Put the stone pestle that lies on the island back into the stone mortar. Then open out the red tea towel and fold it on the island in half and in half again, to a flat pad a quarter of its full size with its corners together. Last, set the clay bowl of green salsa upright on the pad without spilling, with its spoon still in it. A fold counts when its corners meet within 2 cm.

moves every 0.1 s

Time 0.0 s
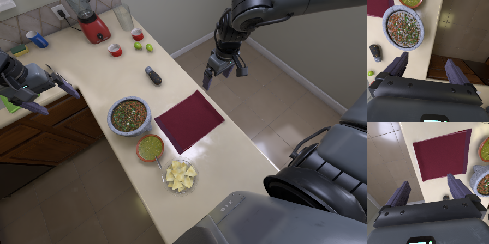C568 R533612339500600500419500441094e598518311 L398598306500600500419500441094e418528234

hold
R500497500 L500497500
R500491500e500491500 L500491500e500491500
R500483500e500482500 L500483500e499482500
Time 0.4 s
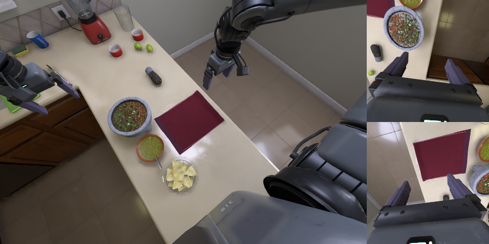C568 R533611339500600500419500441094e598519311 L399598306500600500419500441094e419529234

R500477500e500478500 L499477501e500478500
R500474500e500477498 L500474500e502477501
R500476500e500478499 L500476500e502478501
R500480500e500480500 L500479500e500479500
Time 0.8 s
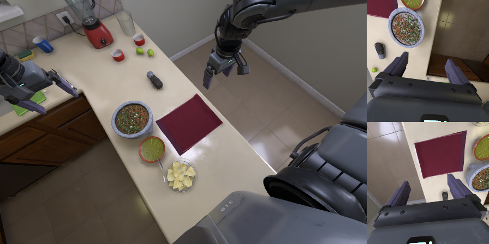C568 R533610339500600500419500441094e599518311 L398597306500600500419500441094e419529235

R500481500e500480500 L500481500e500480500
R500483500e499481501 L500483500e499481500
R500490500e499486502 L500490500e497486499
hold
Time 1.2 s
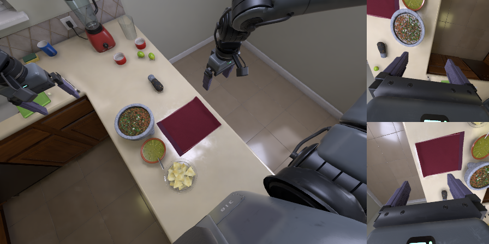C568 R533612339500600500419500441094e598518311 L398599306500600500419500441094e419529234

hold
R500499500
hold
hold
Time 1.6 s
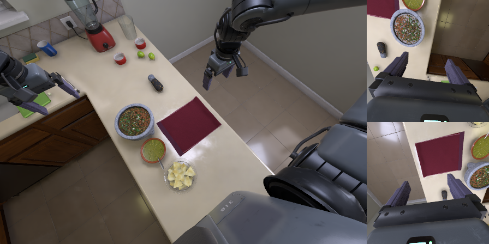C568 R533612339500600500419500441094e598518311 L398598306500600500419500441094e418528234

B501499497
B506494488
B512488476
B518481464
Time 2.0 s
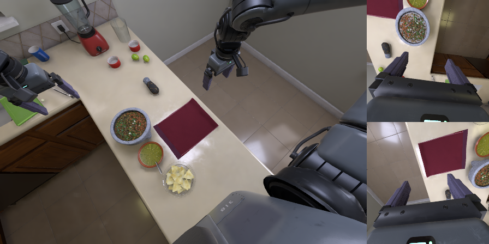C568 R533612338500600500419500441094e597518311 L398598306500600500419500441094e418528231

B523475453
B528470443
B531466436
B533464431
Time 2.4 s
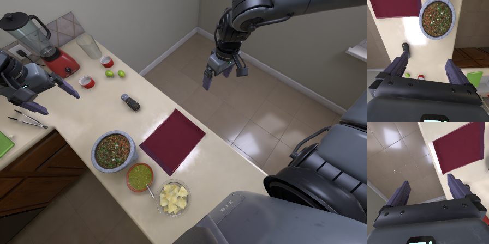C568 R533612339500600500419500441094e595518311 L398598306500600500419500441094e417528229

B534462427
B535461426
B534461427
B533463430
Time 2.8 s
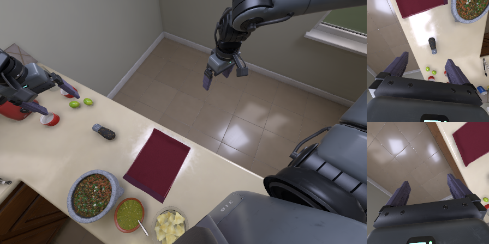C568 R533611339500600500419500441094e599518311 L398598306500600500419500441094e419528234

B530466436
B527471444
B523476452
B518481463
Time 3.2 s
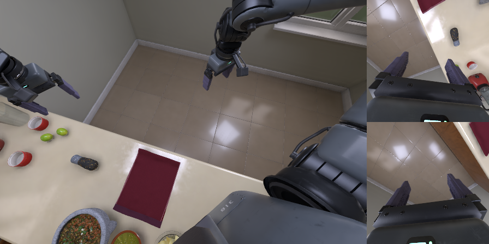C568 R533611339500600500419500441094e597518311 L399598306500600500419500441094e418528231

B512487475
B506494488
hold
hold
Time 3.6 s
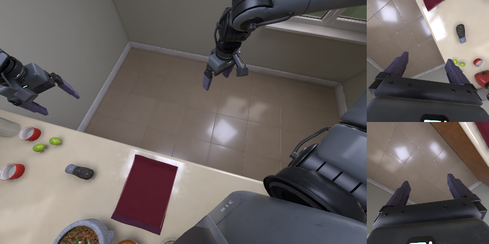C568 R533611339500600500419500441094e599518311 L398598306500600500419500441094e419528235

hold
hold
hold
hold
L499502500500502500500
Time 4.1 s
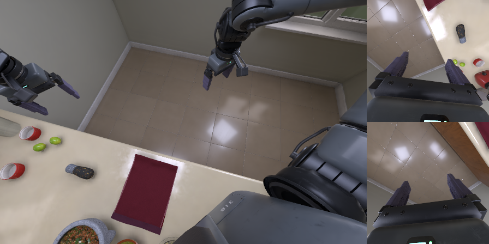C568 R533611339500600500419500441094e598518311 L398598306500600500419500441094e418528234

L498505500500505500500
L497509499500507499500
L496512499501510499500e491509500
L495514499501513499500e489512498
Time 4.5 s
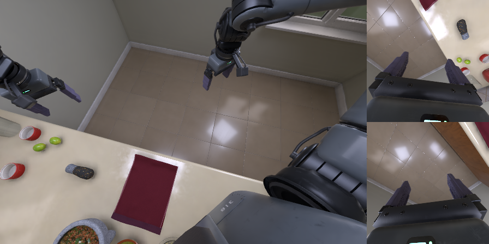C568 R533611339500600500419500441094e598518311 L397603306501600501412501453094e416530234

L494517499501515498500e489513498
L492520498501518498500e489514497
L491524497502520498500e487515497
L490526497502522498500e486519495
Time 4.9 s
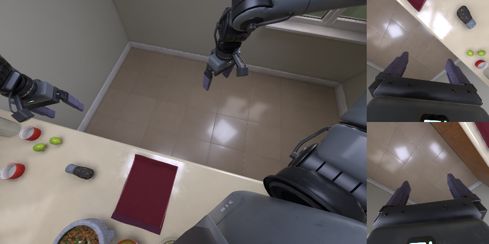C568 R533611339500600500419500441094e598518311 L393612305505600502402505480094e411537233

L489527496503523499500e484520494
L488530494503524499500e483523492
L487531493503526499500e484523491
L486532492504527500500e484524490
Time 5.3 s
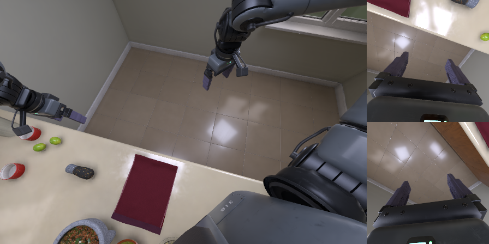C568 R533612339500600500419500441094e598518311 L388626302507600504402506519094e404547230

L484533490504528500500e484525487
L483535487504528501500e484526486
L483534486504528502500e485526485
L482535484504528502500e485526483
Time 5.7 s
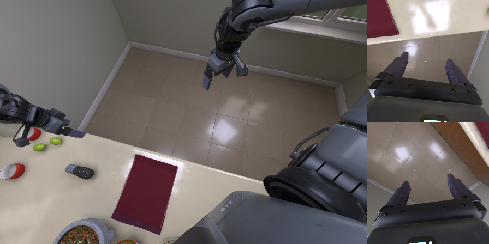C568 R533611339500600500419500441094e598518311 L380641296508599507419502559094e397558224

L481535482504528502500e486527482
L480534480503527503500e489525482
L480533478503527504500e489524480
L479530477503526505500e489523478
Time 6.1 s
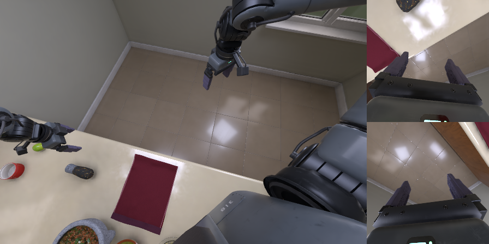C568 R533611339500600500419500441094e598518311 L371656287506599509450496587094e392569216

L479530475502525505500e491522478
L480529473500524505500e494522480
L480525474500522505500e495518479
L481524474500521505500e495517479
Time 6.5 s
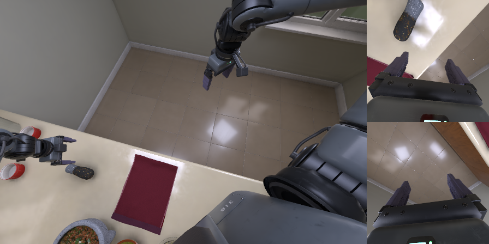C568 R533611339500600500419500441094e598518311 L363667277502600508481493598094e389579207

L482522473499520505500e496516480
L483519474498518505500e497512482
L484517475498516504500e497510485
L486515477498514503500e498508486
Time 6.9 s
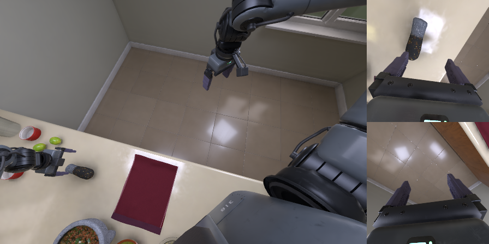C568 R533611339500600500419500441094e598518311 L355677264497600505512495599094e387584199

L488512479498512503500e498507487
L491509483498510503500e499507488
L492507485498508503500e499506490
L494506489499506502500e499504493
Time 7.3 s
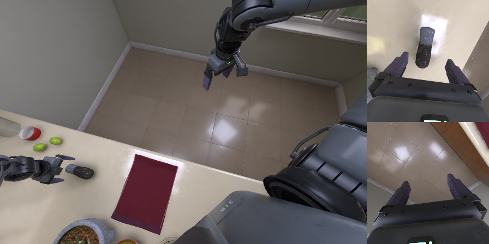C568 R533611339500600500419500441094e598517311 L351681256493600503527499596094e387587194

L496504493499504501500e500502496
L498502497
hold
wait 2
R501500501
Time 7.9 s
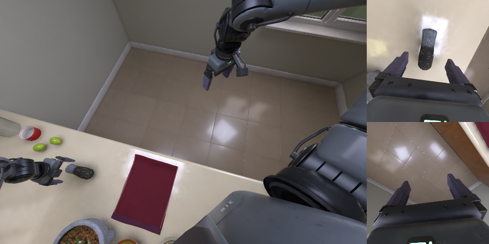C568 R533612339500600500419500441094e598518311 L350682255493600502529500596094e387588193

R503500502500499500500
R506500504501498501500
R510500506501498501500
R514501507501497501500
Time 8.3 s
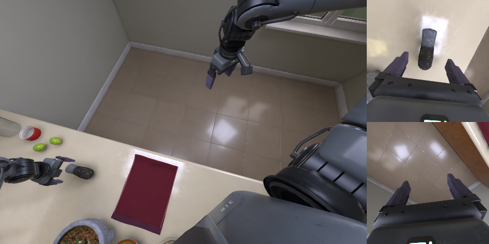C568 R535612340499600501421500439094e601519311 L350682255493600502529500596094e387588193

R517501509501496502500e517504493
R520502510501494502500e519505492
R523504510502493502500e522508492
R524507508502492503500e524511491
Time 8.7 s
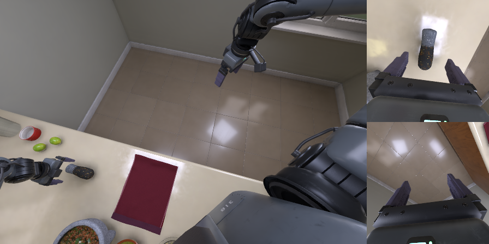C568 R546613345495600503427498432094e610522308 L350682255493600502529500596094e387588193

R525509507501491503500e525515491
R525512506501489503500e525518491
R523516504501487504500e526521491 L500499500
R521519500501486504500
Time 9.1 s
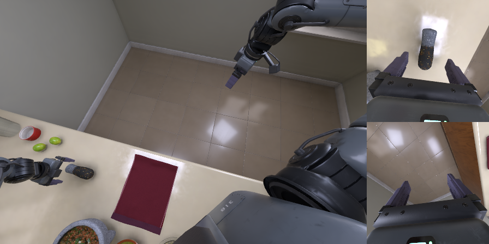C568 R556619347488599502441495419094e621530304 L350681255493600502529500596094e387588193

R517523498501484505500
R512527495500481505500e521533496
R506530492500479505500e517536499
R499532489501477506500e515537499
